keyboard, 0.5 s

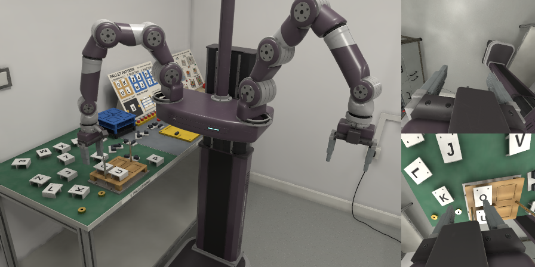R -405 691 1196, 1 100 0, 45 -1 89, 68. L 458 494 883, 0 100 0, -88 0 48, 94. Base. Camera 817, 2 43 90, 100 -4 0

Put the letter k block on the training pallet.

R> a39 f44 s66 q12
